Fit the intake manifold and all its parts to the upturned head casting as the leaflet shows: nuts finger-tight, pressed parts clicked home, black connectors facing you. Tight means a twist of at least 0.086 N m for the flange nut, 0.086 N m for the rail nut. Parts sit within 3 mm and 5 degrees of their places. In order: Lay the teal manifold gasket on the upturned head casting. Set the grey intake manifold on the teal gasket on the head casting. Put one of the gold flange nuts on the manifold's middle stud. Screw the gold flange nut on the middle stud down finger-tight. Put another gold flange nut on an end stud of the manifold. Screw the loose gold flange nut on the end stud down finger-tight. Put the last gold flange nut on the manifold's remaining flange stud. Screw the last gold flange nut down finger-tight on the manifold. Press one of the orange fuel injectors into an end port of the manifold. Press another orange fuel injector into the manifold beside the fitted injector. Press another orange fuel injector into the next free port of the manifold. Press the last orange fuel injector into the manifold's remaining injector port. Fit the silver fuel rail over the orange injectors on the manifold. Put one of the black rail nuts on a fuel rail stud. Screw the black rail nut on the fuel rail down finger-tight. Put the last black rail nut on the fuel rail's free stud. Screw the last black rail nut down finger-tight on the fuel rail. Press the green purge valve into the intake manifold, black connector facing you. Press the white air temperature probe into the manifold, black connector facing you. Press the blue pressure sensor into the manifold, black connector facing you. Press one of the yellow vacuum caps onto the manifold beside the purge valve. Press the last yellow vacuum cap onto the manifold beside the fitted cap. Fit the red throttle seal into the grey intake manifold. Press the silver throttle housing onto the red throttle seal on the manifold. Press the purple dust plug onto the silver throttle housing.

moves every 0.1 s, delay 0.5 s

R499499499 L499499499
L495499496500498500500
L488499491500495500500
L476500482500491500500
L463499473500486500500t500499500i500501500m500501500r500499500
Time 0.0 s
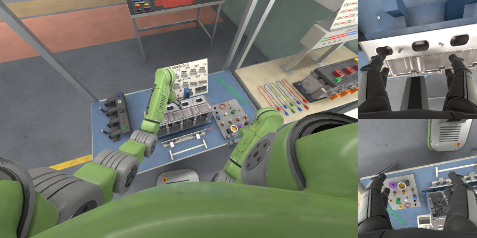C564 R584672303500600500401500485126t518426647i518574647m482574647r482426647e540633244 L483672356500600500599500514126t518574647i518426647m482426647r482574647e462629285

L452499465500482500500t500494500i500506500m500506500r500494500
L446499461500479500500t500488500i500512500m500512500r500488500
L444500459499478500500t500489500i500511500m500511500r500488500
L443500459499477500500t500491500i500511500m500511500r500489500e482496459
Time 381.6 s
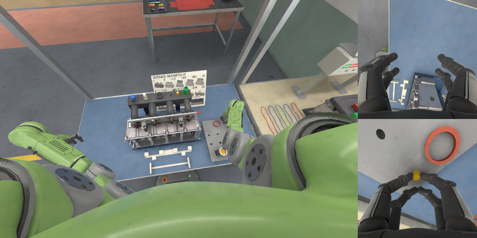C564 R594729363511598514420501560010t518486646i518512646m482506646r482494646e561636289 L360676289500600500468500595084t518550646i518450647m482450647r482550647e426628251

R500493500
R499486500
R493475500
R485466499500498501500
R475456502500497501500
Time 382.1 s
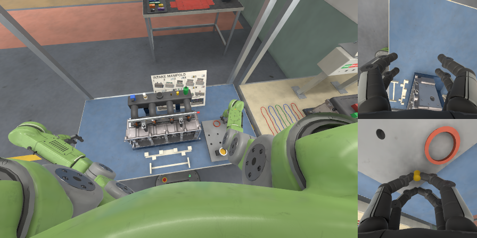C564 R594729363511598514420501560007t518488646i518511645m482505645r482496645e561636289 L360676289500600500468500595084t518550646i518450647m482450647r482550647e426628251

R465451503500496500500
R459449504500495500500
R456449503499494501500
R455448504499494501500
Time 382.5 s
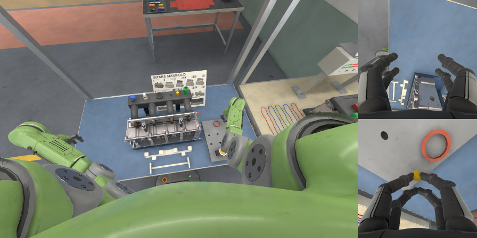C564 R592722363511598514420500560007t518488646i518511645m482505645r482496645e560638286 L360676289500600500468500595084t518550646i518450647m482450647r482550647e425628251

R455448504499494501500
R455449504499494501500
R455448504500494500500
R455448504500494500500
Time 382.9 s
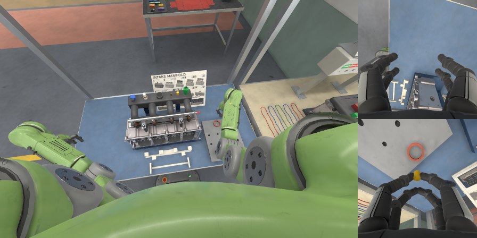C564 R578702365510598515416500554007t518488646i518511645m482505645r482496645e554640280 L360676289500600500468500595084t518550646i518450647m482450647r482550647e426628251

R456448504499494501500
R455448505499494501500
R455448505499494501500
R454448505499494501500
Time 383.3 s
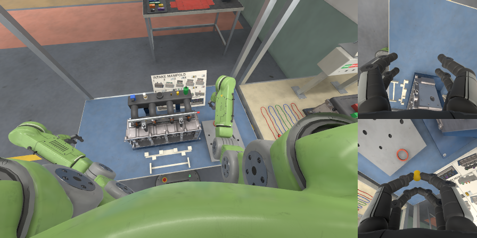C564 R559680366508598516412500547007t518488646i518511645m482505645r482496645e549639281 L360676289500600500468500595084t518550646i518450647m482450647r482550647e426628251

R454450504499494501500
R451456504500494501500
R447466503500493500500
R443483504500493500500
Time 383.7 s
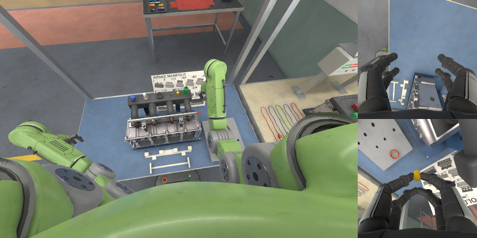C564 R540658368507598517408500539007t518488646i518511645m482505645r482496645e544633288 L360676289500600500468500595084t518550646i518450647m482450647r482550647e426628251

R442499505500492501500
R446515505500493501500
R454522504500494501500
R468521502501495501500
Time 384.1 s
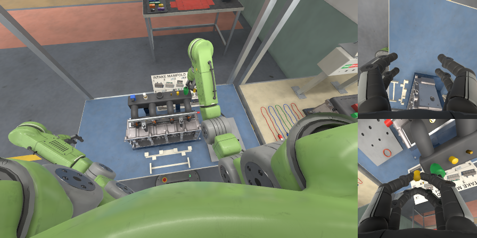C564 R520639370505598517405500531007t518488646i518511645m482505645r482496645e536618295 L361676289500600500468500595084t518550646i518450647m482450647r482550647e426628251

R481514500
R492507499
R498503499
R501500499500499501500
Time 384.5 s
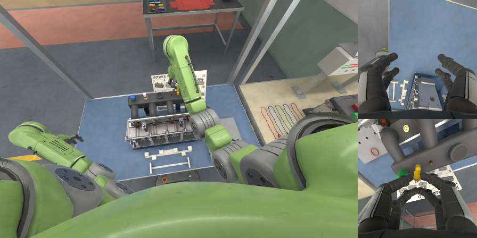C564 R494642373504599516402501520007t518488646i518511645m482505645r482496645e522615301 L361676289500600500468500595084t518550646i518450647m482450647r482550647e426628251

hold
hold
hold
hold
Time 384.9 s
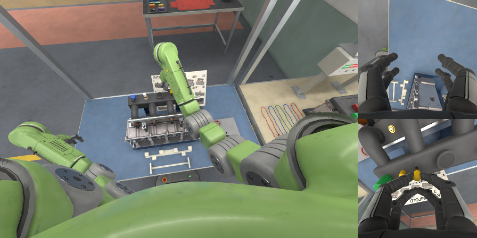C564 R488646373503598517402500518007t518488646i518511645m482505645r482496645e520617301 L361676289500600500468500595084t518550646i518450647m482450647r482550647e426628251

hold
hold
R503499498
hold
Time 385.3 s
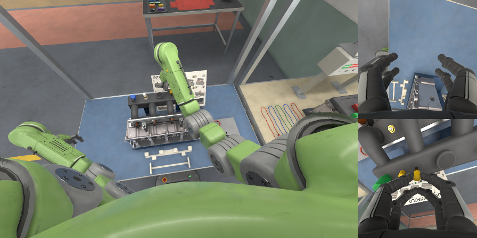C564 R488646373502599517401500517007t518488646i518511645m482505645r482496645e520618301 L361676289500600500468500595084t518550646i518450647m482450647r482550647e426628251

hold
hold
hold
hold
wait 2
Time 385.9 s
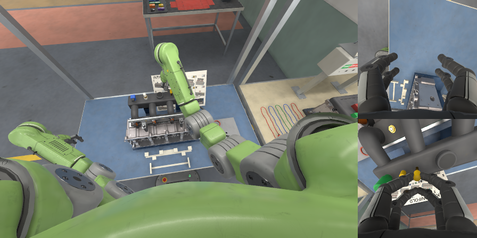C564 R488646373502599517401499517007t518488646i518511645m482505645r482496645e520618301 L361676289500600500468500595084t518550646i518450647m482450647r482550647e426628251

hold
R501500499
R501501500501500499500
R501503500
R501506500501500499500
R501508499
R501508499
R501506499
R502504499
